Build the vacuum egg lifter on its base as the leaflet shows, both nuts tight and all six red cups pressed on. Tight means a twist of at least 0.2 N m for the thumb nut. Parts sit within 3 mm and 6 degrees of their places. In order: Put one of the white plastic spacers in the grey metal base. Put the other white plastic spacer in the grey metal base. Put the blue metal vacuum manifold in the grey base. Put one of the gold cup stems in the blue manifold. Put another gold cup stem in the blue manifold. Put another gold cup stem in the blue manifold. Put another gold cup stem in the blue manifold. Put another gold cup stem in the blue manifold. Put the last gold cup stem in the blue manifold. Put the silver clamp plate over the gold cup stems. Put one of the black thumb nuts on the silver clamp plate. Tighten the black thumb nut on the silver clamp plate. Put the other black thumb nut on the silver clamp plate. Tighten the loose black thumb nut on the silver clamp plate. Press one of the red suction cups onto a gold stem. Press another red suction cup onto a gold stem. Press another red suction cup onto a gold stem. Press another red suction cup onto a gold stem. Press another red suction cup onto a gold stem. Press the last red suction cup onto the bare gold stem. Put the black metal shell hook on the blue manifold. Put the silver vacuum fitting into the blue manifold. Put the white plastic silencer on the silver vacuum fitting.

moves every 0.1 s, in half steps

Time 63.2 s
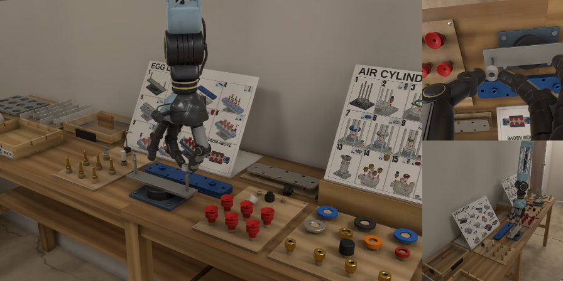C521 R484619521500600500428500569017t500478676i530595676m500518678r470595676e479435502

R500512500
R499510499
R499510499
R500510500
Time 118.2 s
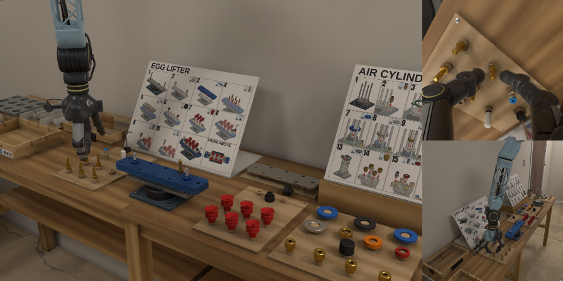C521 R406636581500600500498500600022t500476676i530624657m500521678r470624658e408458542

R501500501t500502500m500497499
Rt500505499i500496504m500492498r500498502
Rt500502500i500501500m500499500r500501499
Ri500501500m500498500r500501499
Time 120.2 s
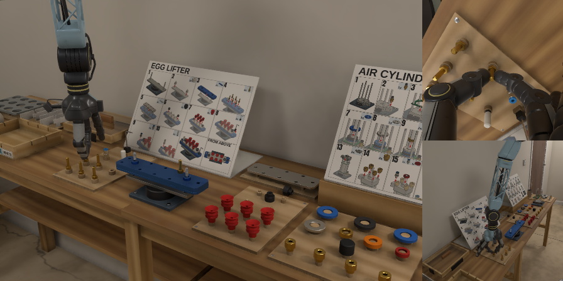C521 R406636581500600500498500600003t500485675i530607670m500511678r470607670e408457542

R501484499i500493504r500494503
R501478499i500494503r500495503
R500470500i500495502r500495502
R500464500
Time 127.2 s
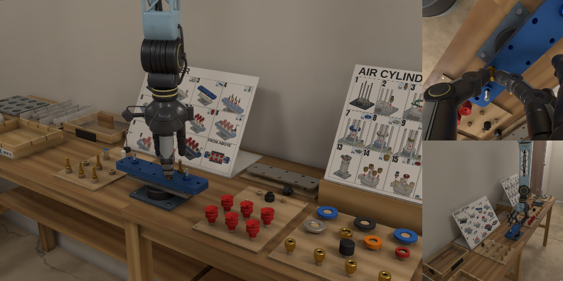C521 R473622522501600505498495600003t500485675i530595676m500511678r470594676e467438514

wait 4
Rt500504499m500495498
Rt500501500m500499500
Rt500499500m500501500
hold
Rt500499500m500501500
Rt500499500
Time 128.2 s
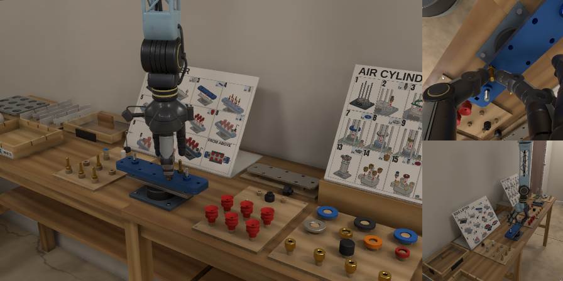C521 R473622522501600505498495600007t500483676i530595676m500513678r470594676e467438514

Rt500495500m500504500
Rt500491500i500514492m500508500r500514493
Rt500493500i500522487r500520489
Rt500497500i500522486m500505500r500522486
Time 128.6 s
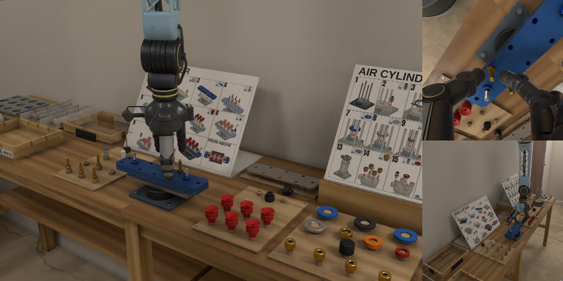C521 R473622522501600505498495600021t500476676i530612667m500520678r470610668e467438514

Ri500515489r500516489
Ri500509493r500511492
Ri500505495r500506495
hold
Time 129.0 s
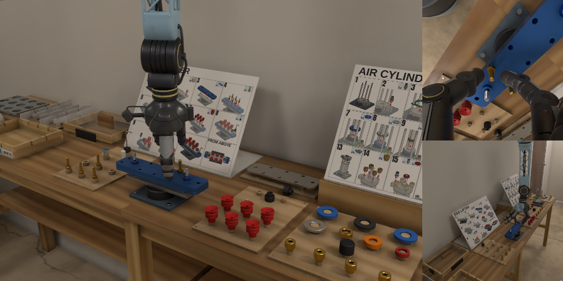C521 R473622522501600505498495600022t500476676i530622659m500521678r470622659e467438514

Ri500501499r500502498
Ri500505496r500503497
Ri500505496
R500498500
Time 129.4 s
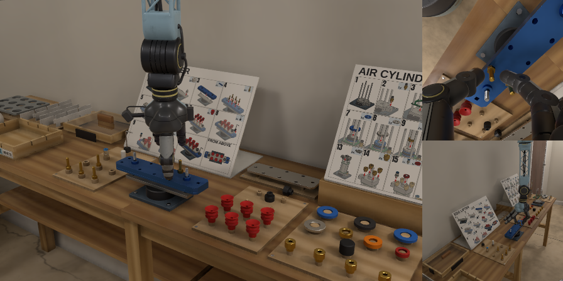C521 R473622522501600505498495600022t500476676i530625657m500521678r470622660e467438514

R500492500r500504496
R501484499
R501476499
R499470501
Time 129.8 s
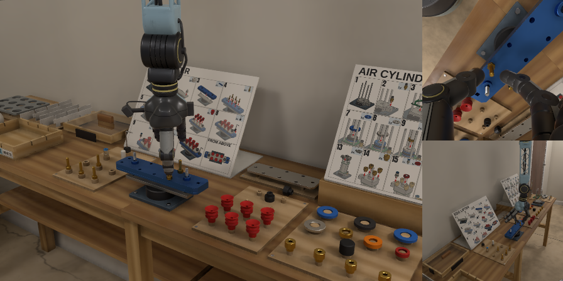C521 R473618522501600505498495600022t500476676i530623658m500521678r470622659e467435513

R497462503i500502498
R488462508
R480468519499496501500
R465482530499490501500
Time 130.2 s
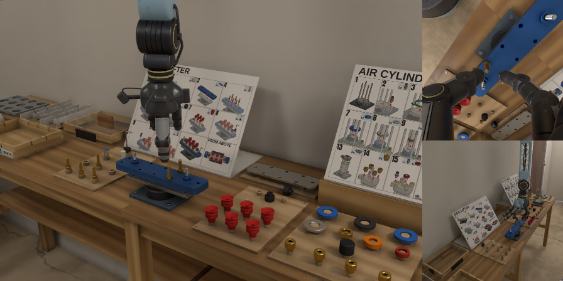C521 R470611525500600505496495600022t500476676i530623659m500521678r470622659e465428512

R456492544497488500500
R449500548497488500500
R446500550499488499500
R447500549499486499500
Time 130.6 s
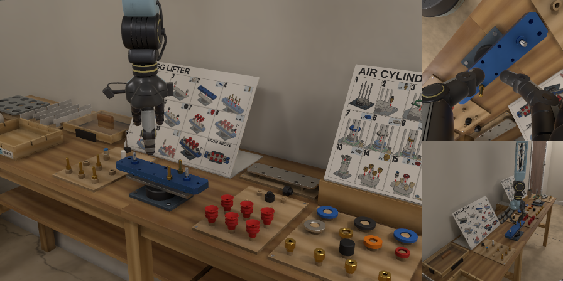C521 R459611535501600503486497599022t500476676i530623659m500521678r470622659e454427519

R446500550497486500500
R446500550499488501500
R446500548499488501500
R449498548499486499500
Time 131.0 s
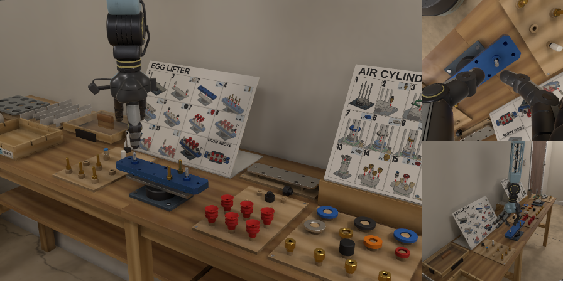C521 R448611545500600502477498597022t500476676i530623659m500521678r470622659e445428525

R446500548499486499500
R444502549500488500500
R447506546499488501500
R449510545497490500500
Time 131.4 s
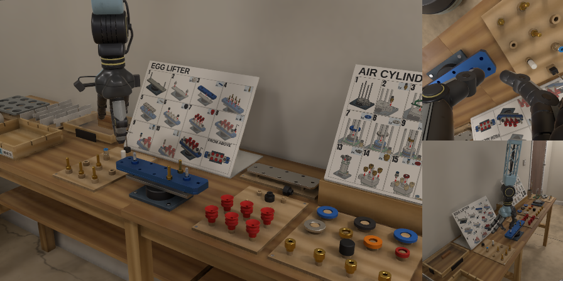C521 R436612555500600500468500595022t500476676i530623659m500521678r470622659e435429529

R450514546499492499500
R450520546
R452528542
R452532542501500501500
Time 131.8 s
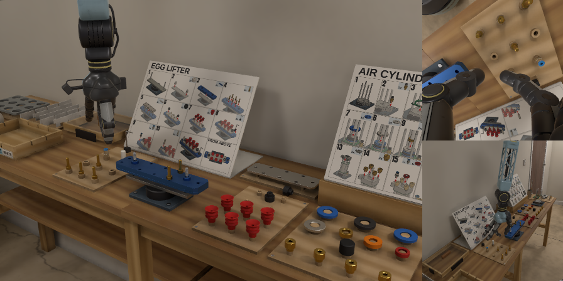C521 R426617565501600500465501594022t500476676i530623659m500521678r470622659e426435534

R452534542
R458536540
R468542530
R480546519t500501500
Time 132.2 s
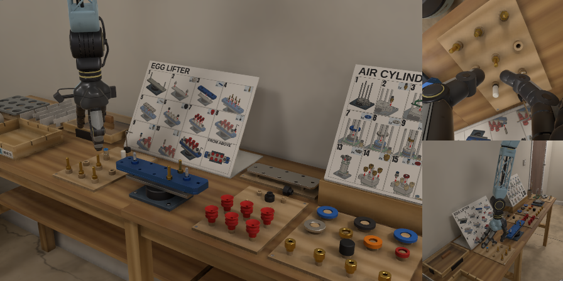C521 R418625572500600499466501594022t500476676i530623659m500521678r470622659e420444538

R491546508
R497542503
R503536503
R503528500
